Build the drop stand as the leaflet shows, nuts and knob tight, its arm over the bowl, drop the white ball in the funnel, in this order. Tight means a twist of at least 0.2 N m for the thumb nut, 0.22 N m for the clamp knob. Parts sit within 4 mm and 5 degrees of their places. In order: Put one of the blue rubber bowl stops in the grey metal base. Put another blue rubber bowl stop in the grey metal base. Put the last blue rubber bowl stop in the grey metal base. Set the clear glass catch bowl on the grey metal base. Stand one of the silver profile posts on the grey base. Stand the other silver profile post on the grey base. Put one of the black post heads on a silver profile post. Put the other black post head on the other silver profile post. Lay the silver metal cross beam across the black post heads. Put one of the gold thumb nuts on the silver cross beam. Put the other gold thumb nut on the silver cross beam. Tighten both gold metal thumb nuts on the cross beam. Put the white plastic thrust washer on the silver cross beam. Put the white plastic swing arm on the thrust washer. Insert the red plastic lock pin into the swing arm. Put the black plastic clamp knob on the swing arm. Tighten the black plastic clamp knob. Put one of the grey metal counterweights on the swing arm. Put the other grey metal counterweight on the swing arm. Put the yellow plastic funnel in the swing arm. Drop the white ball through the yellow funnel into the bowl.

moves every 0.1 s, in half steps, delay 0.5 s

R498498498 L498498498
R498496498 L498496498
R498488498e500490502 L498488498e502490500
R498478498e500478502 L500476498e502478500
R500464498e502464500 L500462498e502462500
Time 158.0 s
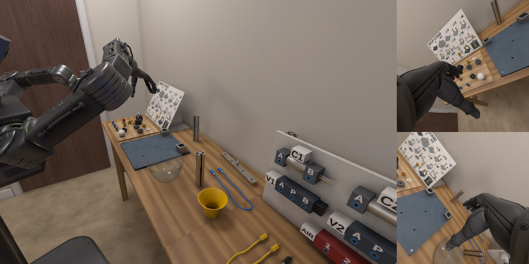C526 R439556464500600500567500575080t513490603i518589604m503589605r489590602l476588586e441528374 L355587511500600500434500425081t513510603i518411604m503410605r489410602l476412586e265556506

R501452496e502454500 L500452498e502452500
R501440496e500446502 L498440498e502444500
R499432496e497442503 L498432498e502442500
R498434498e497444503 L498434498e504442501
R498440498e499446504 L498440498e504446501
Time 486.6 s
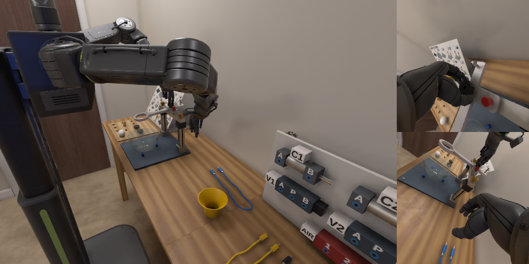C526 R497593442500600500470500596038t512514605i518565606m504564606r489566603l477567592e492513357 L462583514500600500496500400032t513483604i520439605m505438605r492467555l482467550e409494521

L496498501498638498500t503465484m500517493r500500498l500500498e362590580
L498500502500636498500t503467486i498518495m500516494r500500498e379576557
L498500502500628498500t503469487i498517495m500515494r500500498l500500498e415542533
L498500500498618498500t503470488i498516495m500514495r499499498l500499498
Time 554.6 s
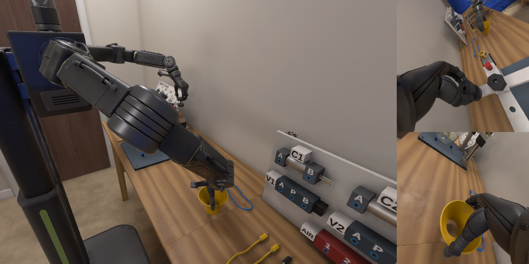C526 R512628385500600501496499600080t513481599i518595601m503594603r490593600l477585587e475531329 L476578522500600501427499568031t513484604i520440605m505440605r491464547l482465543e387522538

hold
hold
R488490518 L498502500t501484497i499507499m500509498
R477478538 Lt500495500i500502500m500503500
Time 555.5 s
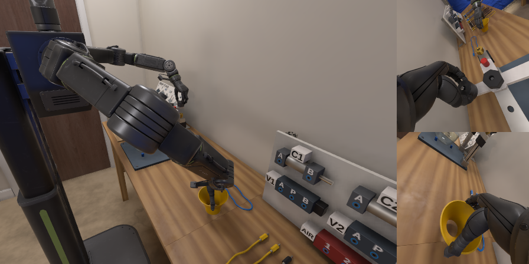C526 R512628385500600501497499600080t513481599i518595601m503594603r490593600l477585587e475531329 L476583522500600502427499568031t512484604i520441605m504440606r491464547l482465543e388525538

R427428619t499503501i499495502m500497501r500497501e536474543 L422436510500508500500t501510500i500489500m501489499r500500503l500501503
R423426616e538476549 L397468512498508500500t501510500i500489500m501488499r500501503l501503504
R420424612 L380502515498510500500r500502505l500501503
R418426605 L367532518498510502500t500503500m500497500r500500503
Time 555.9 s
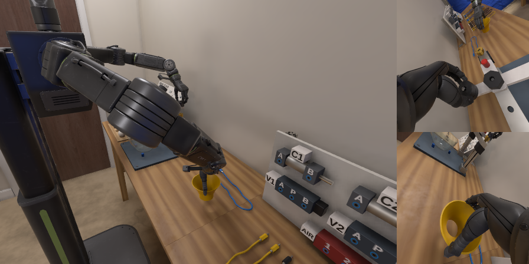C526 R505621398500600500496500600080t513481599i518595601m503594603r490593600l477585587e476528329 L475582522500600502427498568035t512486605i520439605m504438606r491464547l482465543e387524538

R417428600 L359546518498510502500i499498500r500500503l500500501
R417430600 L357552518500510502500r500500502l500500501
R417430599 L356554513500510502500l500500501
R417428599 L358556512500510502500r500500502l501500501
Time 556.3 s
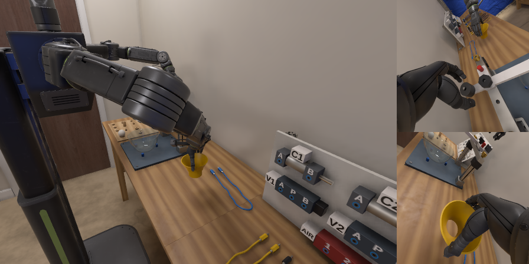C526 R494609417500600500496500600080t513481599i518595601m503594603r489593600l477585587e481524334 L465572523500600502429499570054t513494605i520428605m505428605r491465550l482466545e377519541

R417426599e536490606 L358556512498510502500l501500501
R415426598 L360556514498508502500r500500501l500500501
R411426599 L360556514498508502500l500500501
R408428594 L364562513500508502500l500500501
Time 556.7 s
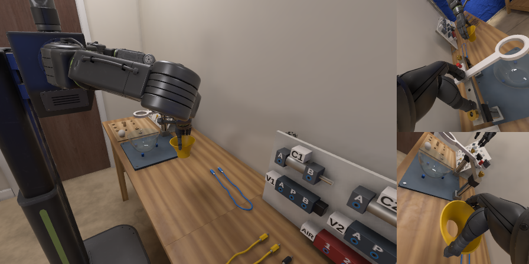C526 R481597434500600499496501600080t513481599i518595601m503594603r489593600l477585587e486523343 L444578526501600502433499574061t512497605i520424605m505424605r492466553l482467547e357521543

R406428592 L371568509500510502500
R405428590e501474635 L384582507500510502500
R403430587e490466641 L396596508500510502500
R400430584e477464642 L408608509500510502500
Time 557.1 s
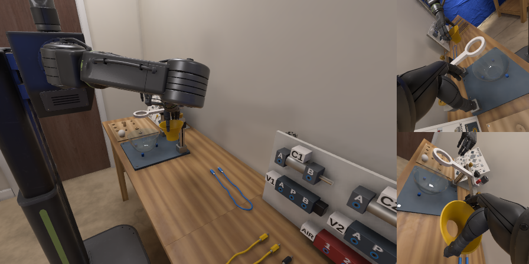C526 R467586451500600500497500600080t513481599i518595601m503594603r489593600l477585587e492522359 L421587528501600501437500577061t512497605i520424605m505424605r492466555l482467548e338522540

R398436584e468462636 L417614506500510502500
R404450581 L425612504500508500500
R411474579 L436602502500506500500
R426514568 L455578500502504500500
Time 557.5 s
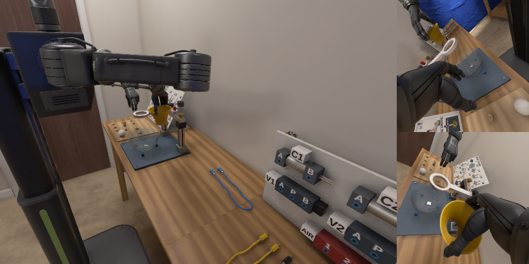C526 R454575465500600499497501600080t513481599i518595601m503594603r489593600l477585587e495519381 L402596531501600501440500580061t512497605i520424605m505424605r492466555l482467549e325520534

R443550555 L472556498
R464560535 L486530497502502500500
R482550517
R493528505 L498502498
